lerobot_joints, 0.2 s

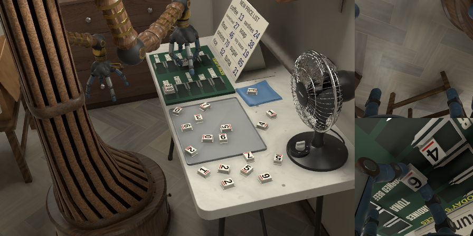R joints -31 11 -5 89 1 -100 50, 517 70 800, 0 -1 -100, 97 -23 0, 31, tips 0 -26 178, 117 0 176, 0 25 179, -118 0 176. L joints -1 -30 23 89 13 -62 65, 198 419 567, 0 0 -100, 0 -100 0, 195, tips 0 110 179, 110 0 179, 0 -110 179, -110 0 179. Torso joints 508. Base. Camera -242 -1572 1774, 31 75 -58, 90 -44 -8
{"right_j1.pos": -31.0, "right_j2.pos": 10.5, "right_j3.pos": -5.4, "right_j4.pos": 89.5, "right_j5.pos": 0.6, "right_j6.pos": -100.1, "right_j7.pos": 50.0, "right_grip.pos": 16, "right_thumb_x.pos": 0.0, "right_thumb_y.pos": -26.0, "right_thumb_z.pos": 178.3, "right_index_x.pos": 117.4, "right_index_y.pos": 0.0, "right_index_z.pos": 175.9, "right_middle_x.pos": -0.2, "right_middle_y.pos": 25.1, "right_middle_z.pos": 178.6, "right_ring_x.pos": -117.5, "right_ring_y.pos": 0.1, "right_ring_z.pos": 176.0, "left_j1.pos": -1.3, "left_j2.pos": -30.1, "left_j3.pos": 23.4, "left_j4.pos": 89.4, "left_j5.pos": 12.9, "left_j6.pos": -62.0, "left_j7.pos": 64.7, "left_grip.pos": 100, "left_thumb_x.pos": 0.0, "left_thumb_y.pos": 109.8, "left_thumb_z.pos": 178.8, "left_index_x.pos": 109.8, "left_index_y.pos": 0.0, "left_index_z.pos": 178.8, "left_middle_x.pos": 0.0, "left_middle_y.pos": -109.8, "left_middle_z.pos": 178.8, "left_ring_x.pos": -109.8, "left_ring_y.pos": 0.0, "left_ring_z.pos": 178.8, "t1.pos": 507.9, "forward.pos": 0.0, "left.pos": 0.0, "turn_left.pos": 0.0}

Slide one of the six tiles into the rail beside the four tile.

{"right_j1.pos": -31.8, "right_j2.pos": 11.1, "right_j3.pos": -5.8, "right_j4.pos": 87.3, "right_j5.pos": 1.1, "right_j6.pos": -98.2, "right_j7.pos": 51.4, "right_grip.pos": 9, "right_thumb_x.pos": 0.0, "right_thumb_y.pos": -23.5, "right_thumb_z.pos": 177.3, "right_index_x.pos": 122.5, "right_index_y.pos": 0.0, "right_index_z.pos": 173.8, "right_middle_x.pos": -0.2, "right_middle_y.pos": 20.6, "right_middle_z.pos": 176.6, "right_ring_x.pos": -122.7, "right_ring_y.pos": 0.1, "right_ring_z.pos": 174.0, "left_j1.pos": -1.3, "left_j2.pos": -30.1, "left_j3.pos": 23.3, "left_j4.pos": 89.5, "left_j5.pos": 12.9, "left_j6.pos": -62.0, "left_j7.pos": 64.7, "left_grip.pos": 100, "left_thumb_x.pos": 0.0, "left_thumb_y.pos": 109.8, "left_thumb_z.pos": 178.8, "left_index_x.pos": 109.9, "left_index_y.pos": 0.0, "left_index_z.pos": 178.8, "left_middle_x.pos": 0.0, "left_middle_y.pos": -109.9, "left_middle_z.pos": 178.8, "left_ring_x.pos": -109.8, "left_ring_y.pos": 0.0, "left_ring_z.pos": 178.8, "t1.pos": 507.9, "forward.pos": 0.0, "left.pos": 0.1, "turn_left.pos": 0.0}
